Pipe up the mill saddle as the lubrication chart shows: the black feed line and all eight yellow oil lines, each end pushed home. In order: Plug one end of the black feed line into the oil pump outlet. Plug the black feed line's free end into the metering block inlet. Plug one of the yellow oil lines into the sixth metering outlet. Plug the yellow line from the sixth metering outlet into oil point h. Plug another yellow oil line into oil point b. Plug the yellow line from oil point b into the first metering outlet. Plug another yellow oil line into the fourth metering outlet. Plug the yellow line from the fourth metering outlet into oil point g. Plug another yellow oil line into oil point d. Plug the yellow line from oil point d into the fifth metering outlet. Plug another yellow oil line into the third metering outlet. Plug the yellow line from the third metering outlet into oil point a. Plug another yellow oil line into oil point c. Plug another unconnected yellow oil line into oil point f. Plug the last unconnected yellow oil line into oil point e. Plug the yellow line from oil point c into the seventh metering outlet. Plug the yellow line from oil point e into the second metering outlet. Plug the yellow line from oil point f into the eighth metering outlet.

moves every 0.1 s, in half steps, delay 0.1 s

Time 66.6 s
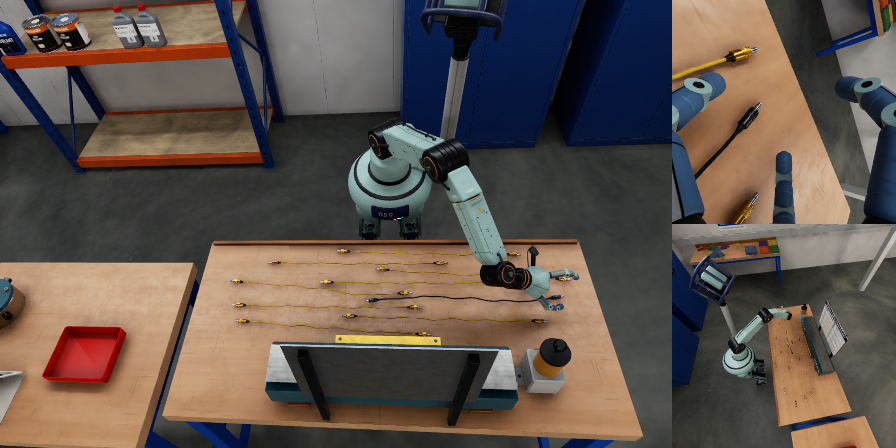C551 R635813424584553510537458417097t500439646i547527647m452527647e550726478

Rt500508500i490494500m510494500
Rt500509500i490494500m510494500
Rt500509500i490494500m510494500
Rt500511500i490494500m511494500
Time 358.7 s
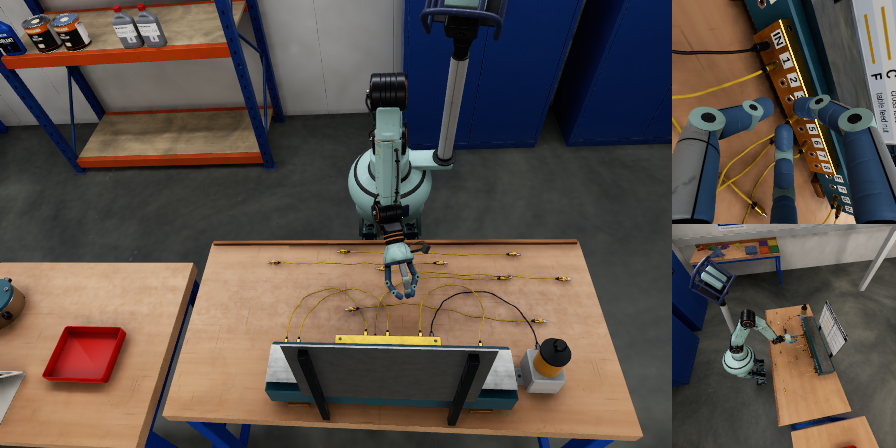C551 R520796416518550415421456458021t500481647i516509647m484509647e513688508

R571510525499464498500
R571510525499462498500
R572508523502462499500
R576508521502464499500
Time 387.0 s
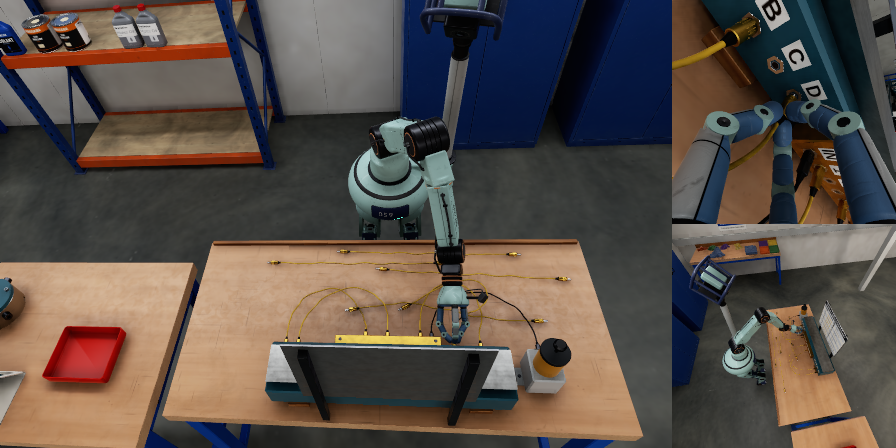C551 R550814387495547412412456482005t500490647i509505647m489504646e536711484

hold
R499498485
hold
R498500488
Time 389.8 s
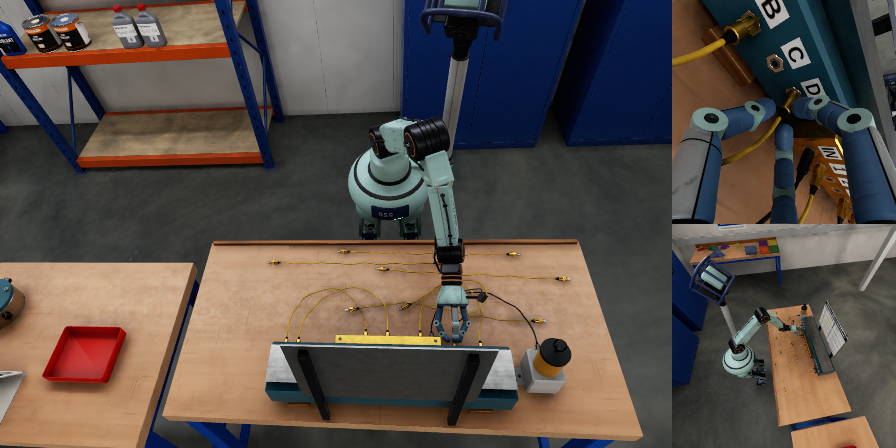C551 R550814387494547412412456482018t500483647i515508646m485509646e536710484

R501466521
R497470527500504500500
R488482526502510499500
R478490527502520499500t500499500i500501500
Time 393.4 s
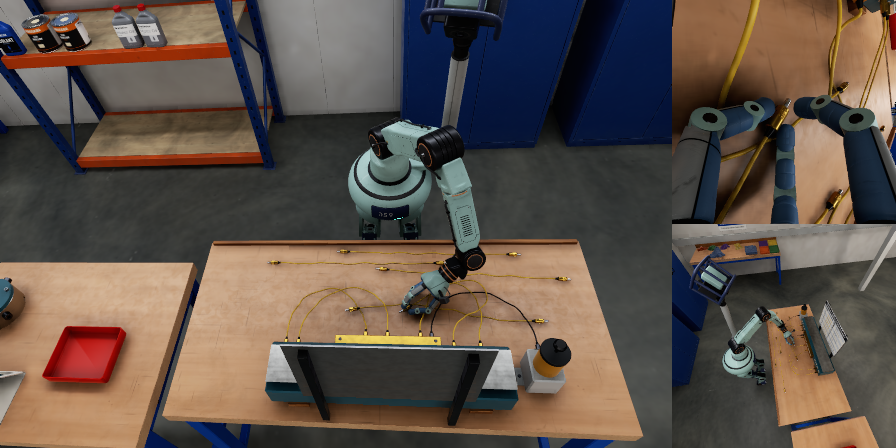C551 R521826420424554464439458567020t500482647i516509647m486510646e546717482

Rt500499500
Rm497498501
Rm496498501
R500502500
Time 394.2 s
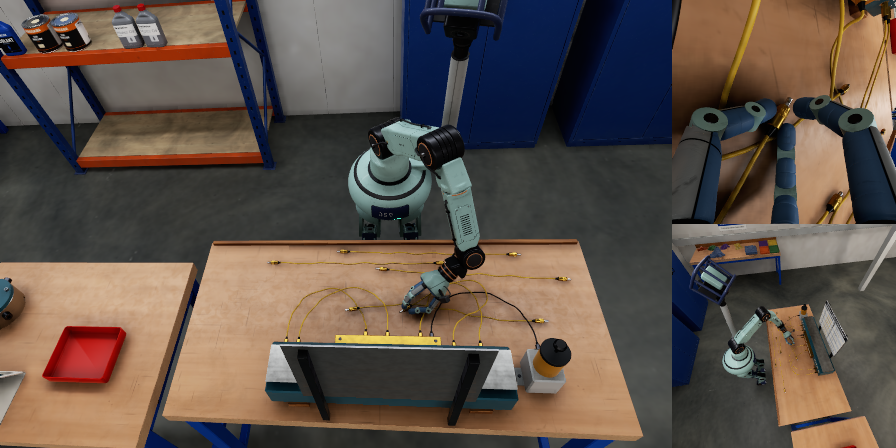C551 R521826421425554462437458565016t500485646i514509647m488510647e546717482

Rt500503499i495497498m504495498
Rt500503499i494497497m504494497
hold
hold
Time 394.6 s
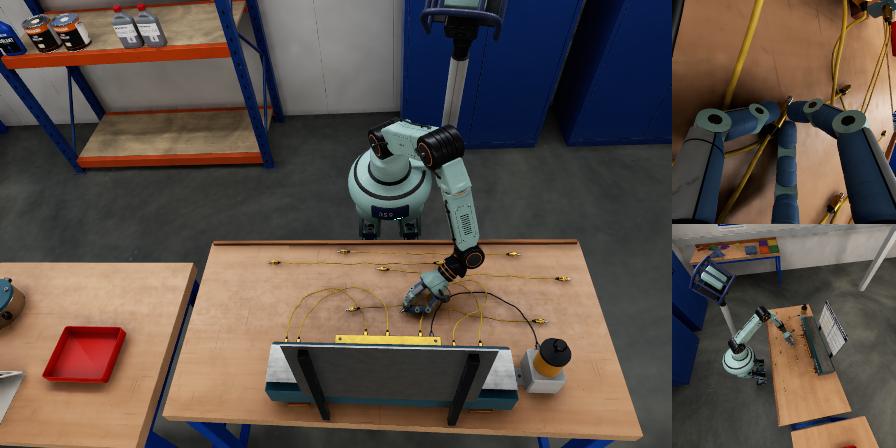C551 R522826421425554461436458565008t500487645i509505645m490509646e546717482

hold
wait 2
R498504501
hold
R496496499
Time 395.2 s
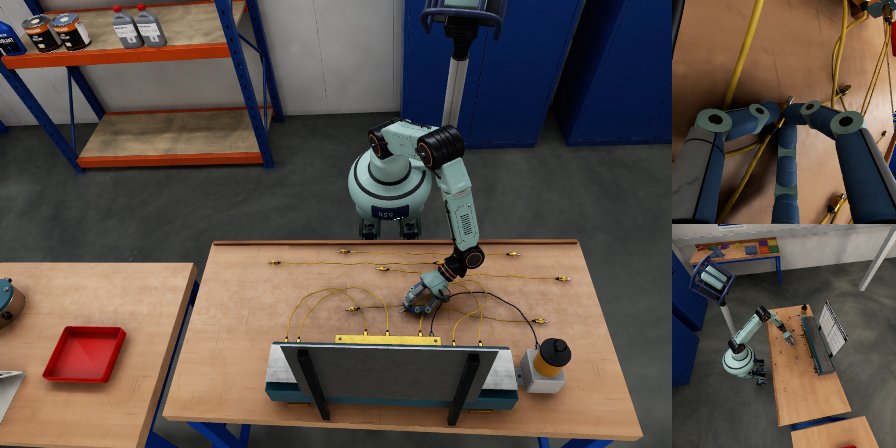C551 R522826421425554461436458565007t500488645i507504644m491509645e546717482

R494490502
R493484509500504500500i501500500m502496499
R489482521500508500500t500501500i501501501m501498500
R478482544500514500500
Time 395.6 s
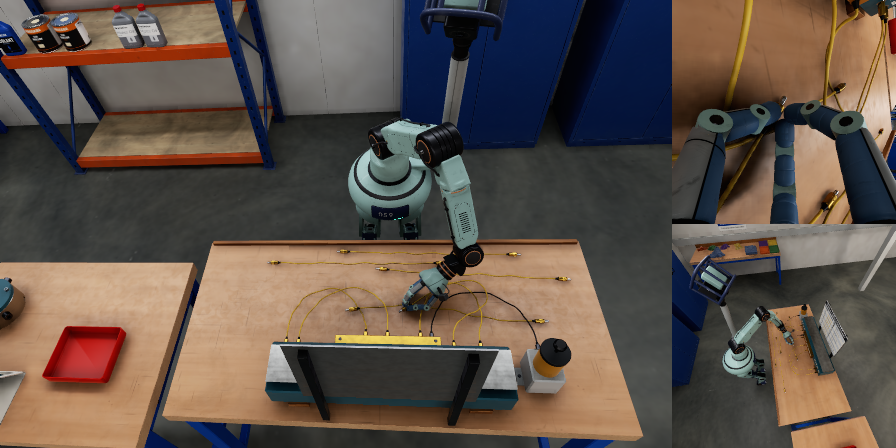C551 R520824422425554463437458566004t500489645i508504644m492505644e545716483

R467484567500520500500m500499500
R458490583500524500500t500498501i503502502m496501502
R455496593502526499500i503501502
R456500595503526501500m497502502
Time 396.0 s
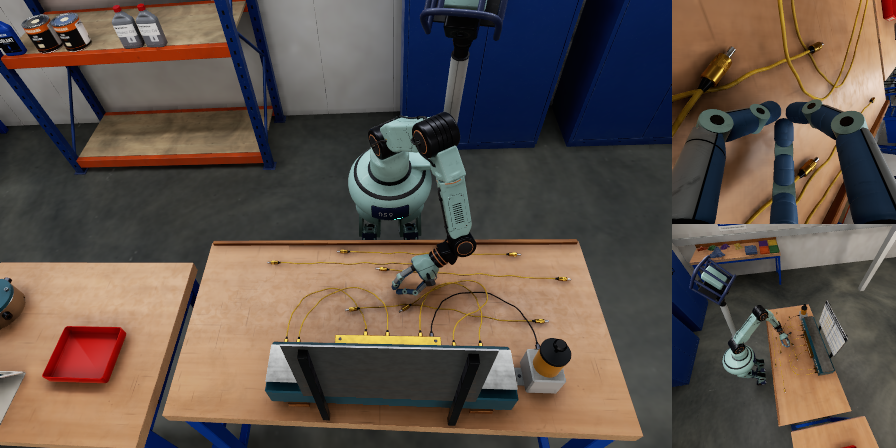C551 R513821438420555474447459574007t500488646i510506646m490505645e543710487

R460500589501526502500
R469502571500520500500
R480502550500514500500
R489506528503510501500
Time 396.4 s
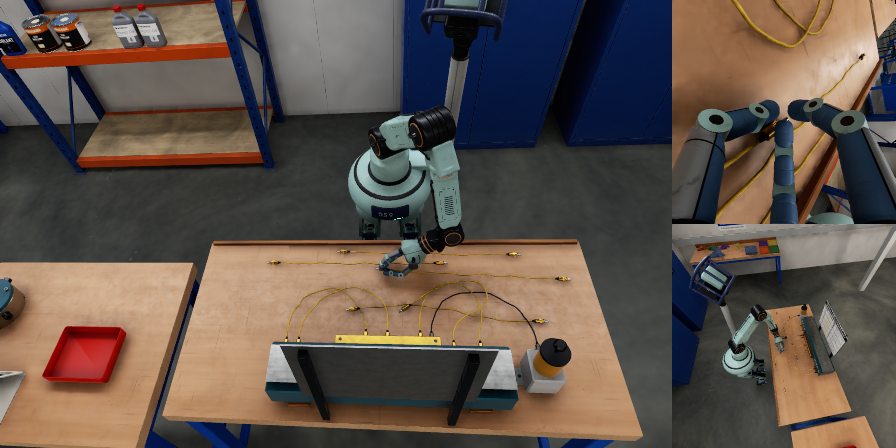C551 R505821456417555487460459582010t500487646i511506647m489507647e540706490

R496510508
R500514500
R500514500500500500500
R499510498
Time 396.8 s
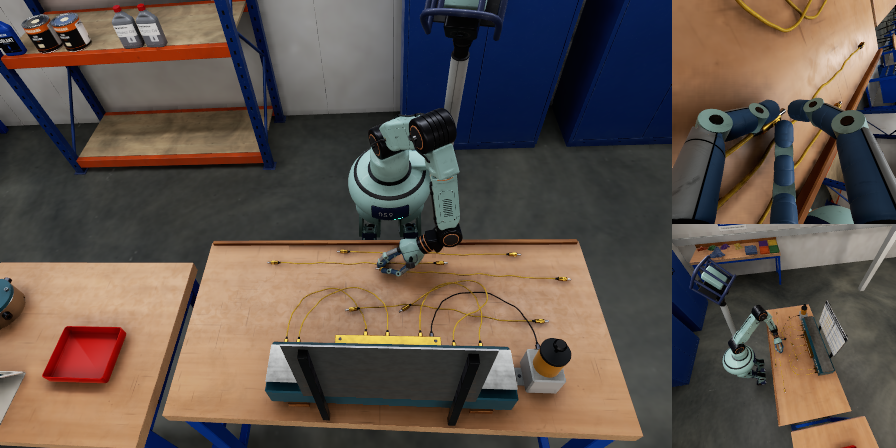C551 R504824458417554490462458582010t500487646i511506647m489507647e541707488

R499508498
hold
R500502500
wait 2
Rm499499500
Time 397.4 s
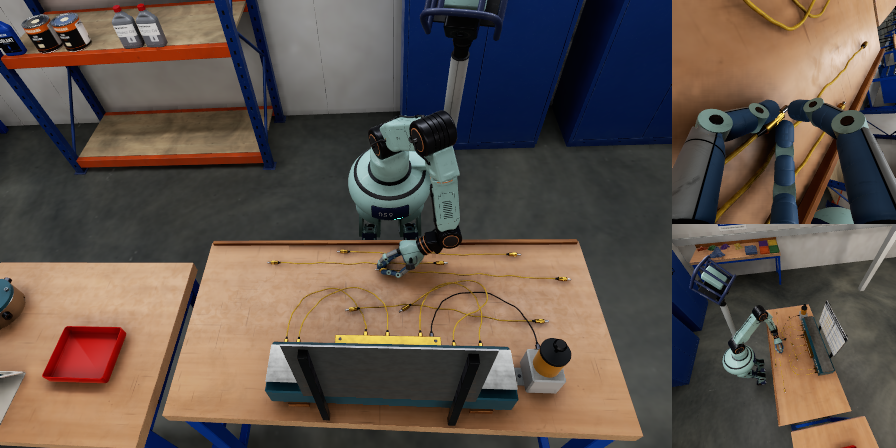C551 R504825458417554490462458582010t500487646i511506647m489507647e541709487

R500494500t500494501i505503500m494502500
R501484502t500493500m493503499
R506482493500498500500t500495500m495502500
R513488478500492500500t500499500m499501500
R525492457500486500500t500501500
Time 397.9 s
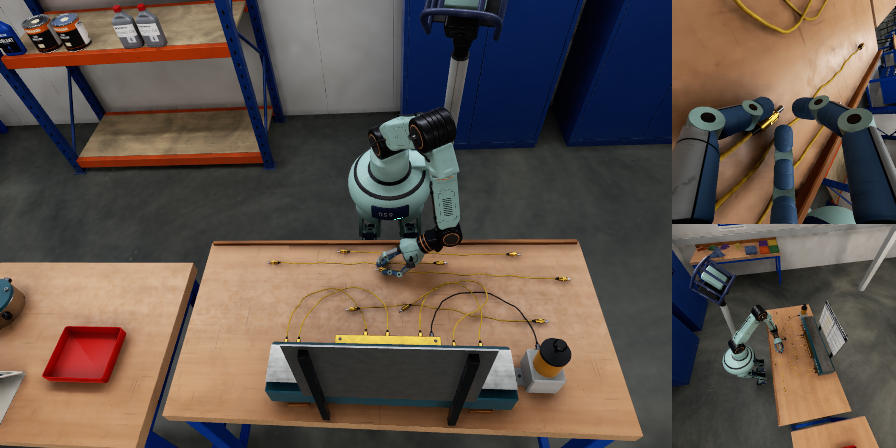C551 R504823457417554489462458582021t500481647i515509647m483509646e540707489

R537492439500482500500
R543494431500478500500
R543494427500476500500
R541494425500476500500
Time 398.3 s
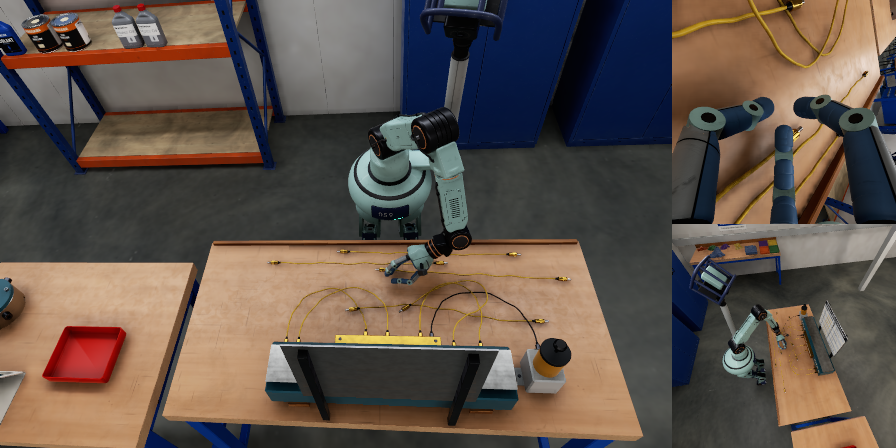C551 R511821445419554479452458577021t500481647i516509647m484509646e543708489

R539494426498476501500
R534496430497478499500
R525502440499484498500
R511508454500490500500
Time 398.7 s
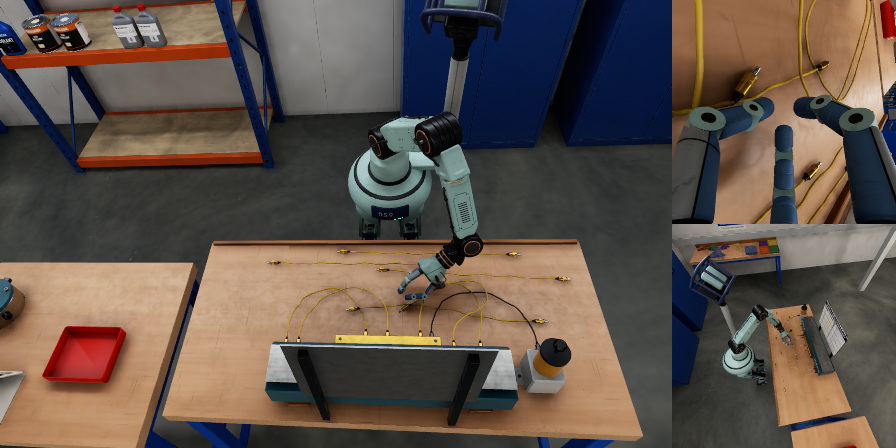C551 R520820429423554465440458568021t500481647i516509647m484509646e545710487

R500514466
R498514482
hold
hold
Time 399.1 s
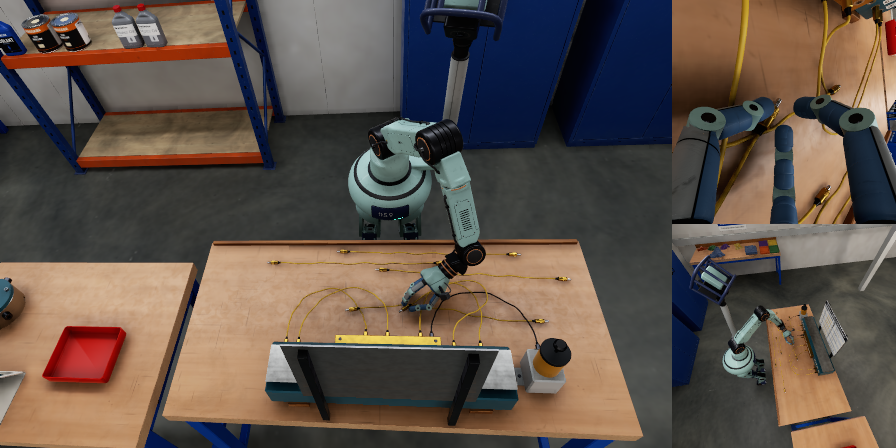C551 R521822421425554462437458565021t500481647i516509647m484509646e545714484

hold
R494502502500492500500t500505500i496498500m504498500
R491506505500488500500
R493508505500492500500t500505500i496497500m504498500
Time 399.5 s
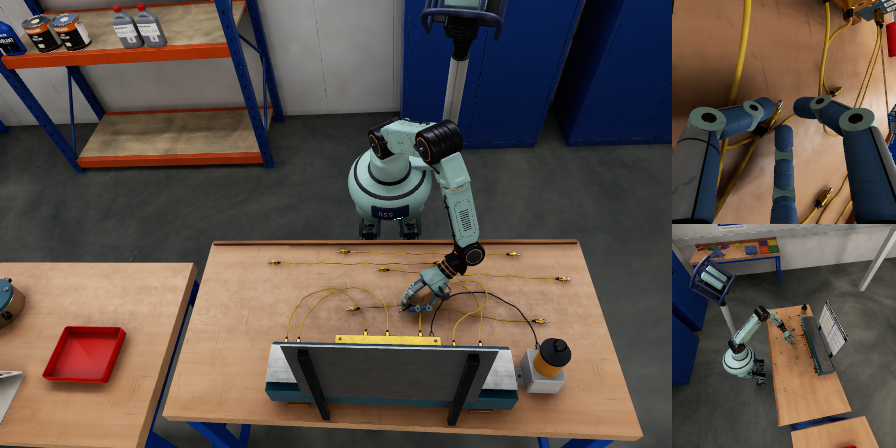C551 R521822421426554460435458563019t500483647i515509647m484509646e545714484

R499510503t500501500i499499500m501500500
R500512500t500507496i490494495m509495495
R499510496t500502500i498499500m502498500
R495504491t500506497i492495495m508495496
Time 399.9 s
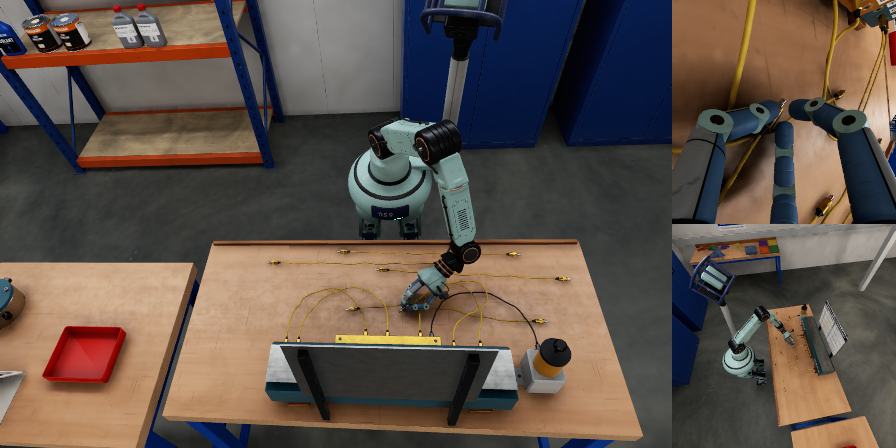C551 R520824421427554458433458561008t500488646i510506646m489507646e544714484

R491500486t500511494i486492491m513492491
R486502480t500513493i484491489m516490489
R482502475t500510495i487493492m512492492
R481502471t500507497i490495494m508494495
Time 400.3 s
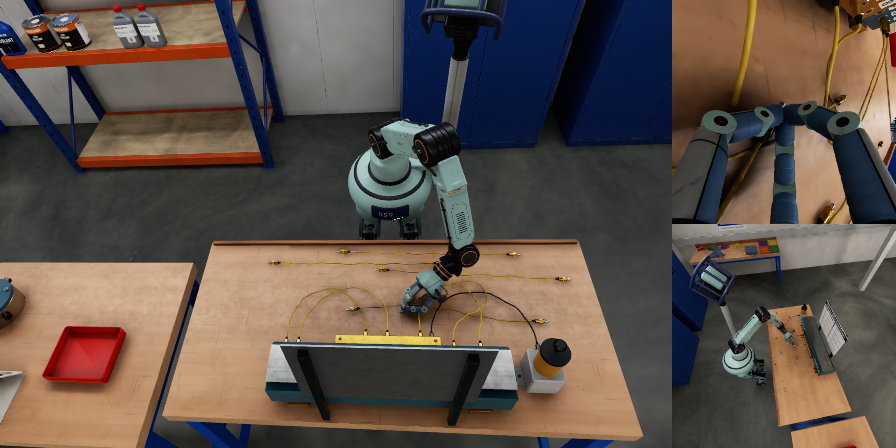C551 R518825418427554458433458561000t500493644i506503643m495504643e543715483

R479504472t500497502i502502502m497501502
R485502478t500501500i497499499m501498500
R491500486t500489502i509506502m490505503
R497494492t500487502
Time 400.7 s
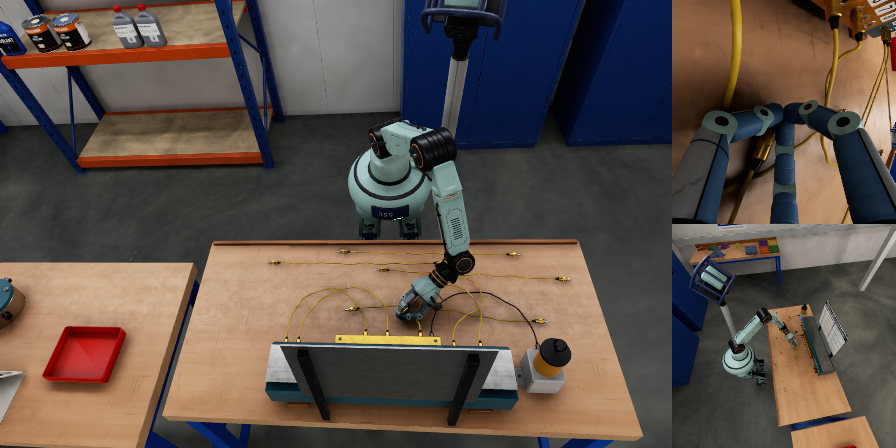C551 R514825413427554458433458561001t500491645i507504645m493505645e541717480

R499492498t500487502i508505502
R500494500t500492500
Rt500496500
Rt500499500
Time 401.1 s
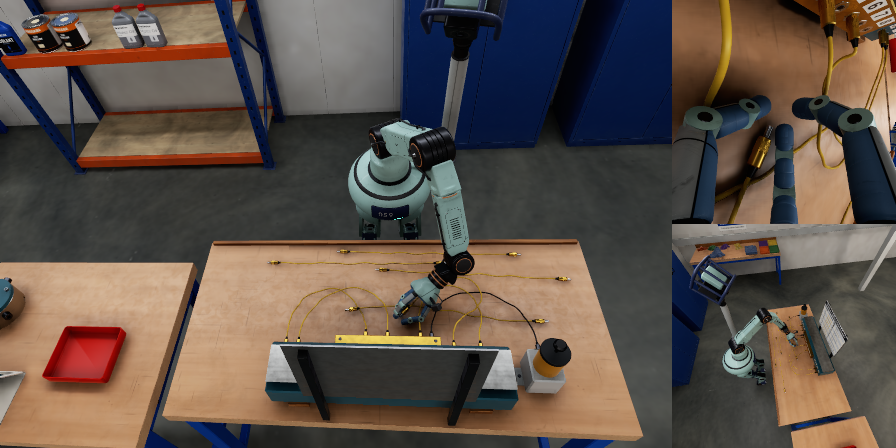C551 R514824412427554458433458561023t500477647i515509646m485509647e540717481

Rt500501500
R503500503500498500500t500502500
R510498516500484500500t500503500
R519500529500468500500t500503500
